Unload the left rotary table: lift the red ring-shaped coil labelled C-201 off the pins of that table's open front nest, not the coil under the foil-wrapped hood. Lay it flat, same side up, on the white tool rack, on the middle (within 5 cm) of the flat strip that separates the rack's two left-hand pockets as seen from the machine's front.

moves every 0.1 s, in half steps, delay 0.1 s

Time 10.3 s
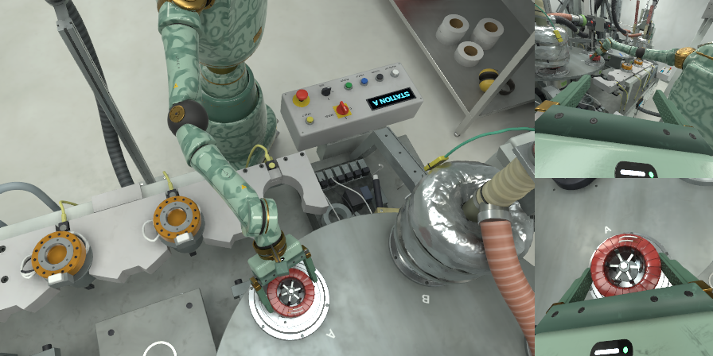C564 R519733292538575446418500443110e455696381 L580682486440506420420503560110e569708580

hold
R500500500500500500460
R500500500500500500460
R500498502500500500490
R500498502500500500490
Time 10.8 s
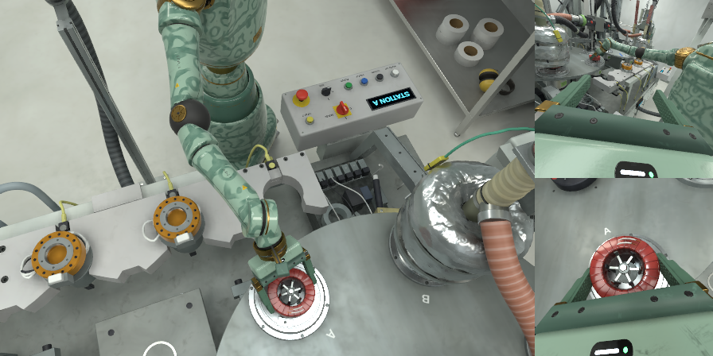C564 R519733292538575445418500443105e457695382 L580682486440506420420504560110e569708580

R500498502500500500490
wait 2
R500488502
R500478502
R500460500
R498448500
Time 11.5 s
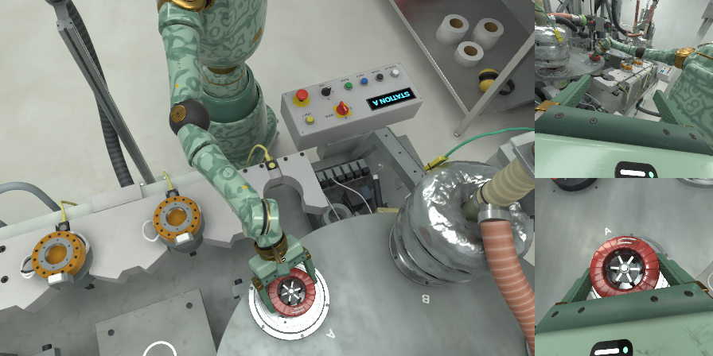C564 R519732292538575446418500443105e456695381 L580682485440506420420503560110e569708580

R498438502
R496438504
R489444518
R477458537500498498500
R466476557500494498500
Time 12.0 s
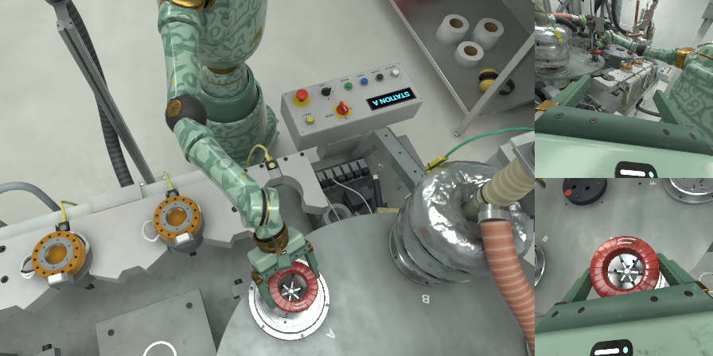C564 R518719293538575446418500443105e454690380 L580682485440506420420503560110e569708580

R457490574500492500500
R451504588500490500500
R447512594500490500500
R446520598502490500500
R444526602502492500500
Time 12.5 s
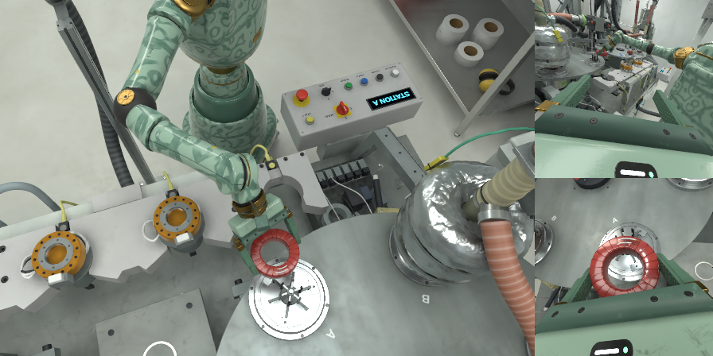C564 R507718312541574447422499438105e425684382 L580682486440506420420503560110e569708580

R444532602502492500500e421414541
R444538600502494500500
R444544596502496500500
R445552592502496500500
R453554580
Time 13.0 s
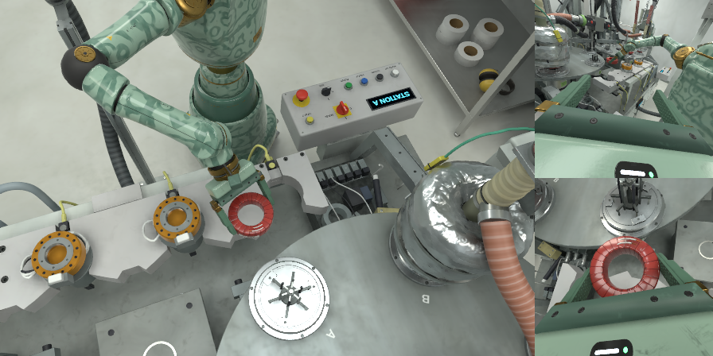C564 R493727337544574450425499434105e406664392 L580682486440506420420503560110e569708580

R462554567502498500500
R474546547502498500500
R483534529
R491516514
hold
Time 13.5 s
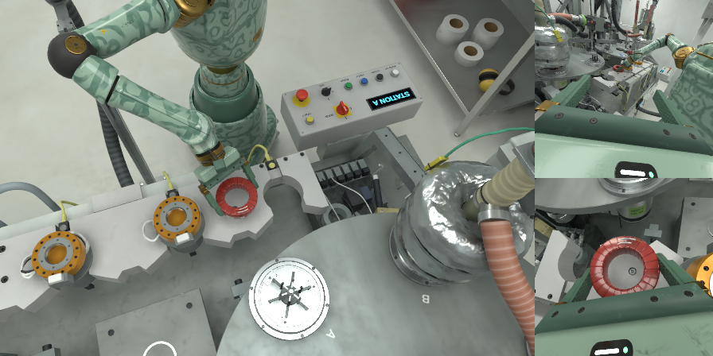C564 R485741352545575451426500433105e400662396 L580682486440506420420503560110e569708580

hold
R498496502
hold
R498498502
R496508504498500498500
R492518506
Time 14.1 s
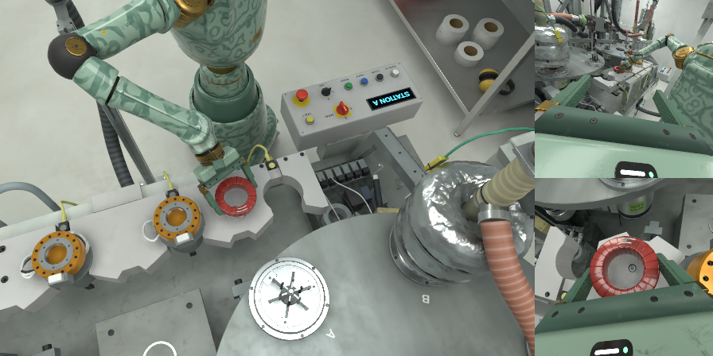C564 R484742352545575451426500433105e400662396 L580682486440506420420503560110e569708580

R492524506
R492526506
R496520506
R496512504
R496506502
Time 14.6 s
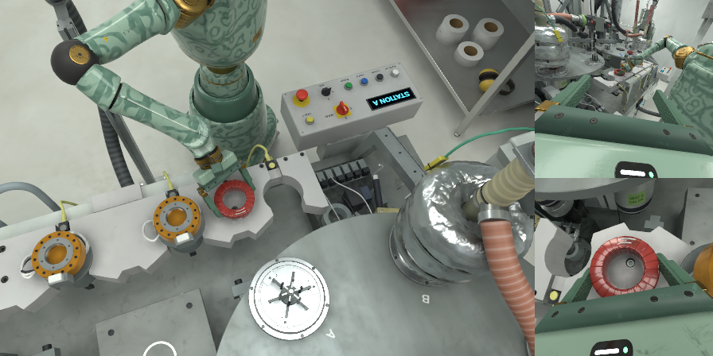C564 R483749353545574451426500433105e401666395 L580682486440506420420503560110e569708580

R498502502
hold
hold
R500502502502500500514
hold
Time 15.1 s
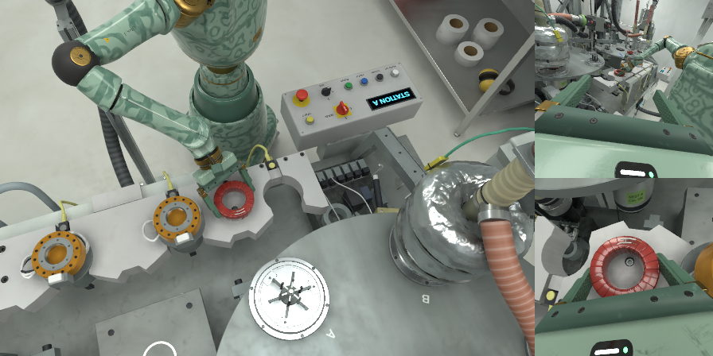C564 R483750353545574450426499433105e401666395 L580682486440506420420503560110e569708580

hold
hold
hold
R496490504
R494478506
R490462510
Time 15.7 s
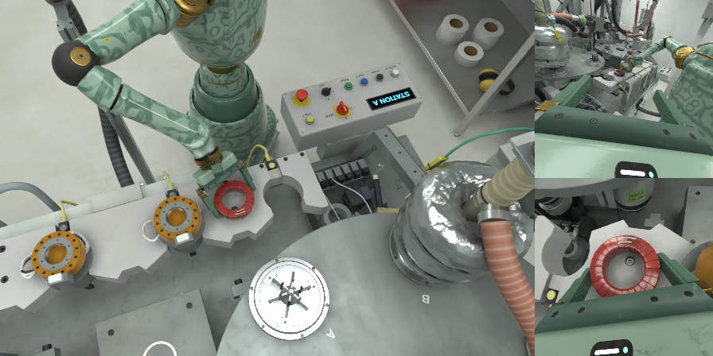C564 R483749354545575451426500433110e401666395 L580682486440506420420503560110e569708580

R486446513
R485430517
R487420515
R488422512
R490432510
